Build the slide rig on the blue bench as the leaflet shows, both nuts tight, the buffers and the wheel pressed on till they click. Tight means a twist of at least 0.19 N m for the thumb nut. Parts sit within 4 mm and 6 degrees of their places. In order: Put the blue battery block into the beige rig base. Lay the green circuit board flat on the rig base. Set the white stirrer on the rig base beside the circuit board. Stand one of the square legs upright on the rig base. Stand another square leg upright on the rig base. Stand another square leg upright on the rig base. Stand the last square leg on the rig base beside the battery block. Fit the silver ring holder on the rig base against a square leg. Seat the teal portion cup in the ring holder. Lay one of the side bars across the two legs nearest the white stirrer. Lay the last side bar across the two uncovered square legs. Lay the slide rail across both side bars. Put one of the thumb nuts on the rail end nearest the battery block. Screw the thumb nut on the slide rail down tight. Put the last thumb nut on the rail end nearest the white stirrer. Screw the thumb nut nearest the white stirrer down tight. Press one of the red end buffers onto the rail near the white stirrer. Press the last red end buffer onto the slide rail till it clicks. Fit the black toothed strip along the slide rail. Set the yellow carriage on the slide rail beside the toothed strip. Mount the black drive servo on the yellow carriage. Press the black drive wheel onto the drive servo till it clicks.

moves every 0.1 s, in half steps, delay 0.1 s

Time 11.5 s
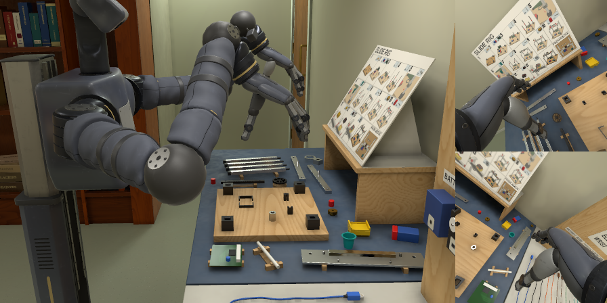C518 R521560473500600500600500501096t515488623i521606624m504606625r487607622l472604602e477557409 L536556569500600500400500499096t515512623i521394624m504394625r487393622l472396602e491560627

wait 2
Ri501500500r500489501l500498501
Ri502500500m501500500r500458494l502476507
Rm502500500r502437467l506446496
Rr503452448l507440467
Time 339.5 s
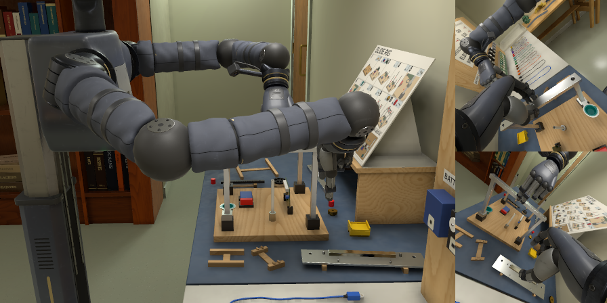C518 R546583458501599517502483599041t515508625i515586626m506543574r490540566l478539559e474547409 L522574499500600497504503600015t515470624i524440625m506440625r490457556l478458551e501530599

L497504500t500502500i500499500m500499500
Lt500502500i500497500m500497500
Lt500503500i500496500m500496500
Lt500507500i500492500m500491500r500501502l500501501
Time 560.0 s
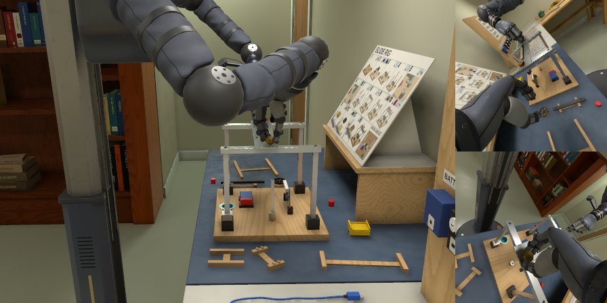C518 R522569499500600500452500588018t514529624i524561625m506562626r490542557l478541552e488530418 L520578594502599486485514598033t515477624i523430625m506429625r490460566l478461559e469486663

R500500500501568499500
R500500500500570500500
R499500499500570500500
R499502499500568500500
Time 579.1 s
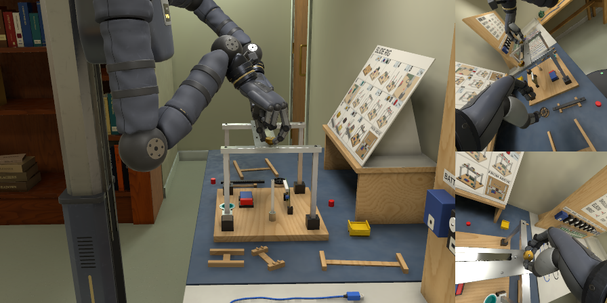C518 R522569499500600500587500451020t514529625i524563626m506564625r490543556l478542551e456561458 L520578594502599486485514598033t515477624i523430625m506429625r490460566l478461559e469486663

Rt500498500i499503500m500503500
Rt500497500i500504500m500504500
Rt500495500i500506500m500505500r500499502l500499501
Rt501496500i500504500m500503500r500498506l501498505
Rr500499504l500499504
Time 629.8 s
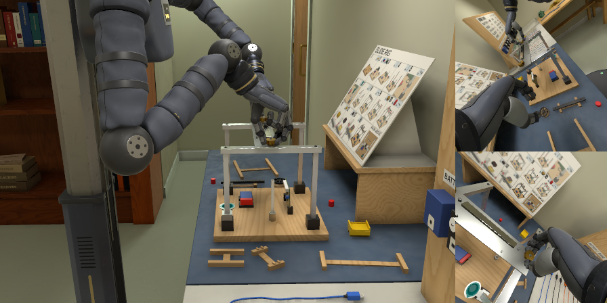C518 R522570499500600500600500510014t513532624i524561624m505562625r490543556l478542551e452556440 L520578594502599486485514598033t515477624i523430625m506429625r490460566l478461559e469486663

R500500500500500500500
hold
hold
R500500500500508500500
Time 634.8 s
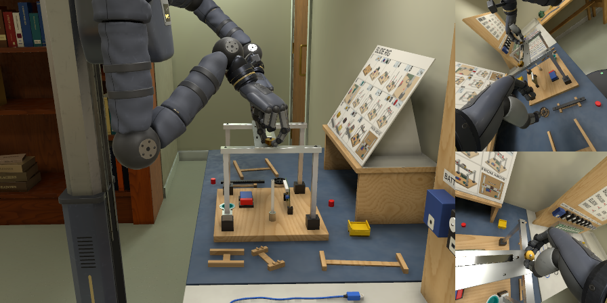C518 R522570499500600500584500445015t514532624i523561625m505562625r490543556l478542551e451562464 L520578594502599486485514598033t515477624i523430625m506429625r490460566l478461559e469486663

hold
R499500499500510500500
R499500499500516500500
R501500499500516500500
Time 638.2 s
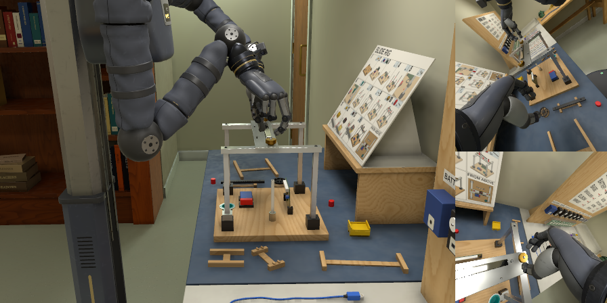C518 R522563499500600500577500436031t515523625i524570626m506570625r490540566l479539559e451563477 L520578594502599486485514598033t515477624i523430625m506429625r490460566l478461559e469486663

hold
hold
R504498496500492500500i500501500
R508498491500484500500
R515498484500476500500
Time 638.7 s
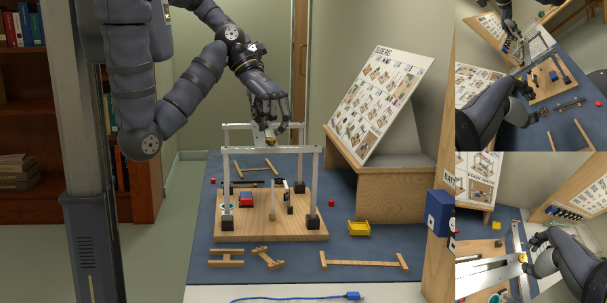C518 R523563499500600500578500438031t515523625i524570626m506570625r490540566l479539559e451563476 L520578594502599486485514598033t515477624i523430625m506429625r490460566l478461559e469486663

R521496478500468500500t500499500m500501500
R519494477500464500500
R518494479500464500500i500501500
R520494480501464499500e509496448
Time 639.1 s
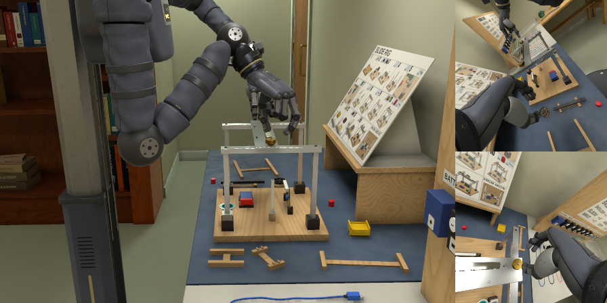C518 R527562494499600499592500460033t515523625i524571626m506571625r490540566l479539559e453562466 L520578594502599486485514598033t515477624i523430625m506429625r490460566l478461559e469486663

R521494478501464499500t500499500m500501500e516492435
R519496477500464500500e515488436
R521498476501464501500i500501500e509488445
R519498474501466501500e506488448
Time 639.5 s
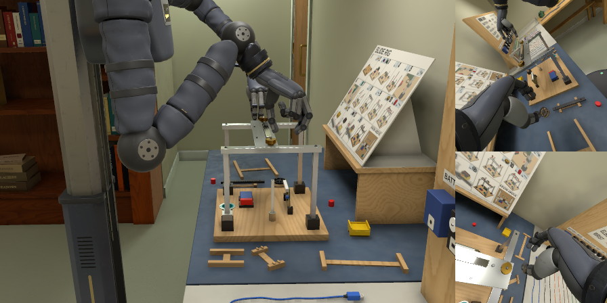C518 R531561490500600499599500487034t515522625i524571626m506572625r490540566l479539559e456560453 L520578594502599486485514598033t515477624i523430625m506429625r490460566l478461559e469486663

R518498476500466500500t500499500m500501500
R517496477501464499500
R518496479501464499500t500498500i500502500m500502500
R521502476501466499500
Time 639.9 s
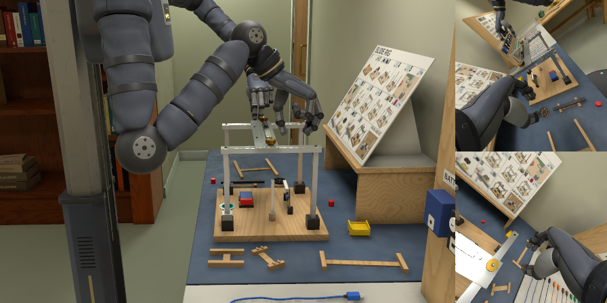C518 R536560484500600500599500514036t515521625i524572626m506573625r490540566l479539559e458557442 L520578594502599486485514598033t515477624i523430625m506429625r490460566l478461559e469486663

R522508471501466499500t500498500i500502500m500502500
R524510470503464497500t500498500
R522510471504464496500t500497500i500502500m500502500
R522510471504466496500t500498500
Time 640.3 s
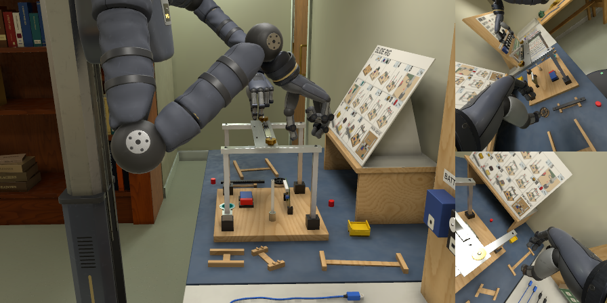C518 R541562479501600501592499540041t515519625i524575626m507575625r490540566l479539559e458552431 L520578594502599486485514598033t515477624i523430625m506429625r490460566l478461559e469486663

R522512471503466497500t500498500i500502500m500502500
R525512471501464496500
R526510470501464496500t500497500i500502500m500502500
R525510469503466497500t500498500
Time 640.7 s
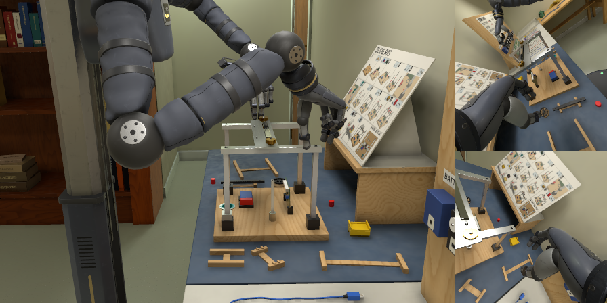C518 R546565472503600503578496563045t515517625i524577626m507577625r490540566l479539559e461546423 L520578594502599486485514598033t515477624i523430625m506429625r490460566l478461559e469486663

R524512470503466497500t500497500i500503500m500502500
R524512470503464497500i500502500
R522510471503464497500t500498500i500502500m500502500
R522516474503466497500
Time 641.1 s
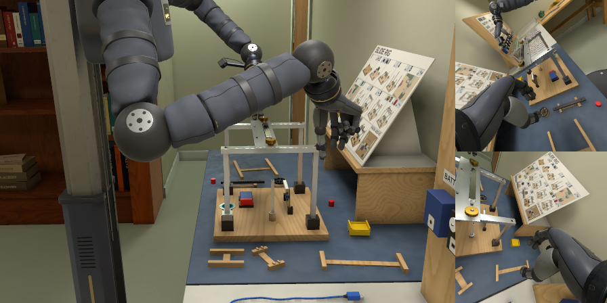C518 R551567466504600506558493581051t515514625i524580626m507579625r490540566l479539559e467542419 L520578594502599486485514598033t515477624i523430625m506429625r490460566l478461559e469486663

R522526480503466497500t500498500i500502500m500502500
R521536484506464497500
R520540488506466497500t500498500i500502500m500502500
R517536494504470499500
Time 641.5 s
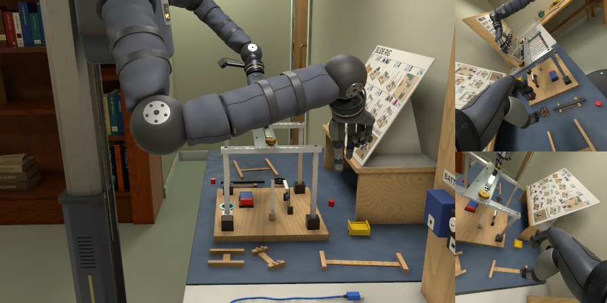C518 R556573462504599511535489593054t515512625i524581626m507581625r490540566l479539559e474540421 L520578594502599486485514598033t515477624i523430625m506429625r490460566l478461559e469486663

R513530496503474500500
R508522497501480499500
R507516498501488499500
R504508499501494499500
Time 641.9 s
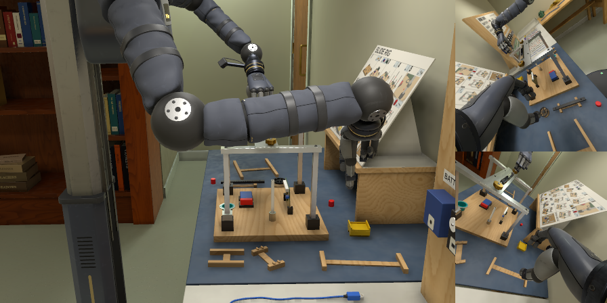C518 R559579461502599513518486598056t515511625i524582626m507582625r490540566l479539559e480540423 L520578594502599486485514598033t515477624i523430625m506429625r490460566l478461559e469486663

hold
hold
hold
L500498500
R500498500e500512500 Le493508502
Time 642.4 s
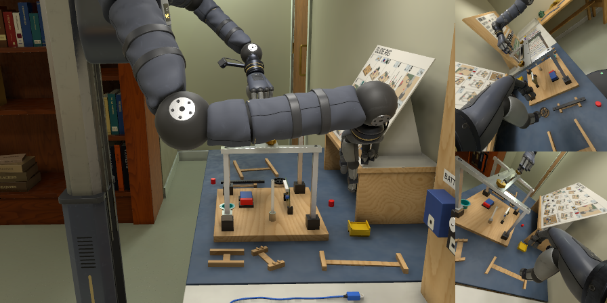C518 R559580461503599514516486598056t515511625i524582626m507582625r490540566l479539559e480540423 L520578594502599486485514598033t515477624i523430625m506429625r490460566l478461559e469486663

Re501520499 Le487514504
Re503522494 Le485520504
Re503522491 Le485522504
Re504526493 Le482526505
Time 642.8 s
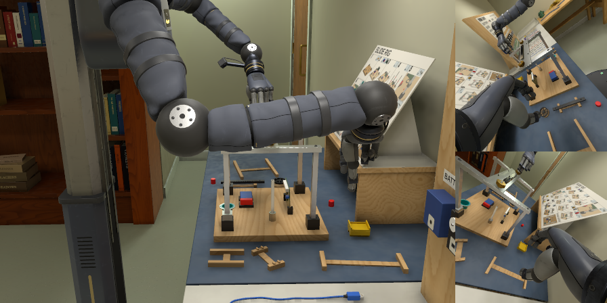C518 R559580461503599514516486598056t515511625i524582626m507582625r490540566l479539559e480545423 L520578594502599486485514598033t515477624i523430625m506429625r490460566l478461559e466490664

Re506528491 Le482528505
Re506530491 Le479532505
Re507532493 Le479534505
Re507528493 Le483532503
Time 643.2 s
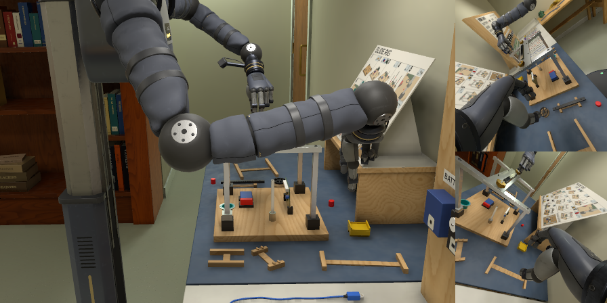C518 R559580461503599514516486598056t515511625i524582626m507582625r490540566l479539559e482551421 L520578594502599486485514598033t515477624i523430625m506429625r490460566l478461559e462497665

Re506524494 Le486528503
R499500499e506520497 Le489524503
Re504516499 L500502500e492520500
R500502500 Le496512501
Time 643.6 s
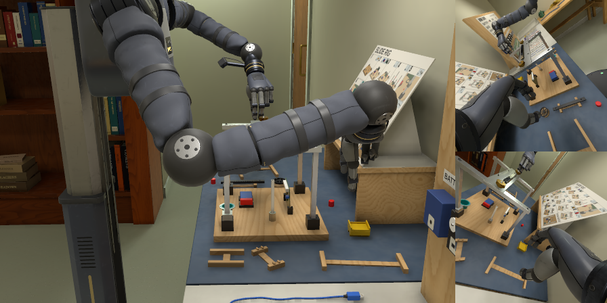C518 R559580461503599514516486598056t515511625i524582626m507582625r490540566l479539559e483556420 L520578594502599486485514598033t515477624i523430625m506429625r490460566l478461559e459502666

hold
hold
hold
Lt500501500i500498500
Lt500507502i499490502m499507497
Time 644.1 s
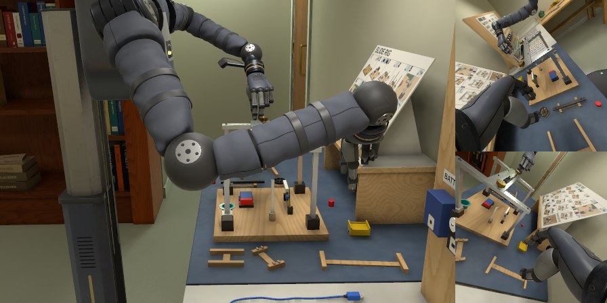C518 R559580461503599514516486598056t515511625i524582626m507582625r490540566l479539559e483556420 L520578594502599486485514598033t515477624i523429625m506429625r490460566l478461559e459503666

Lt500519502i496478502m499519480
Lt500528500i494473499m500525462
Lt500526497i494477496m501517457
Li495487497m501506473
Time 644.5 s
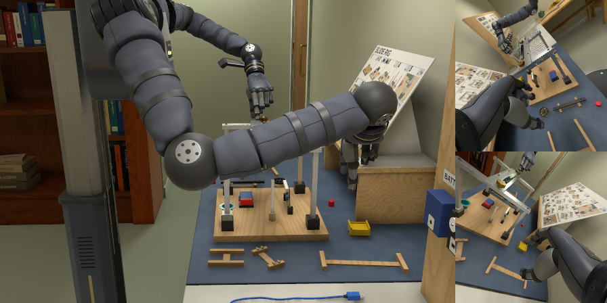C518 R559580461503599514516486598056t515511625i524582626m507582625r490540566l479539559e483556420 L520578594502599486485514598062t515505625i518399625m506456586r490460566l478461559e459503666

Lm500502491
Lm500500497
hold
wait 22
L504486496501494499500t500497501i500502501
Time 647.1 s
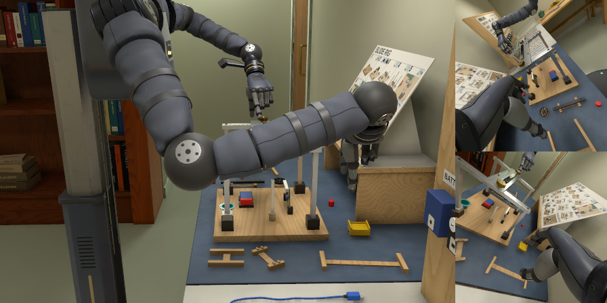C518 R559580461503599514516486598056t515511625i524582626m507582625r490540566l479539559e483556420 L520578594502599486485514598071t515512623i515396624m506457575r490460566l478461559e459503666

L511470491503484497500t500492501i500504501
L515454484504476499500t500492501i500505501
L520442480506470497500t500490500i500508500
L522438477506468497500t500494501i500509501
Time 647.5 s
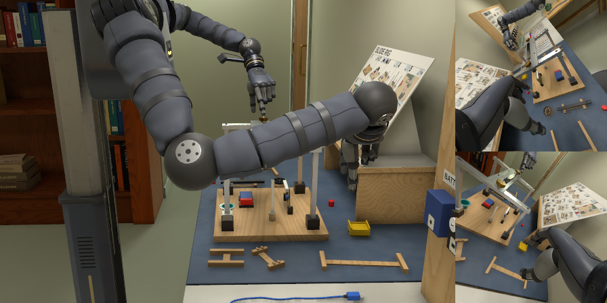C518 R559580461503599514516486598056t515511625i524582626m507582625r490540566l479539559e483556420 L523570592505599489472512595060t515503624i515401625m506457575r490460566l478461559e456502666

L522438474506468497500t500495501i500506501m500500499r500500499
L525450471507466498500t500497500i500502500r500501500
L529464467506464500500t500491499i500509499
L529474464503464500500r500500501
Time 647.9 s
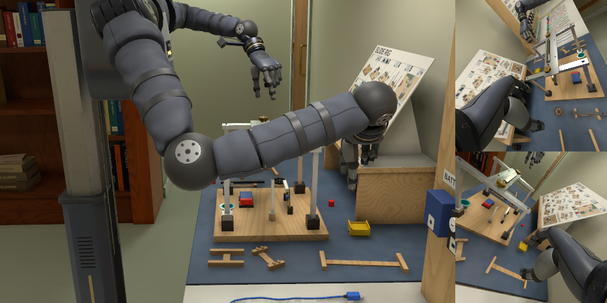C518 R559580461503599514516486598056t515511625i524582626m507582625r490540566l479539559e483556420 L528559586509600496449508586049t515496625i515409626m506457574r490460566l478461559e460500666

L528482463503464500500t500490500i500510500
L529484461503462500500t500498500i500503500e565478482
L531484460503462500500t501493500i501507500m500500498r500500498l500500499e573474479
L531484463503464500500t500498500i500505500m500500501r500500499l501500500
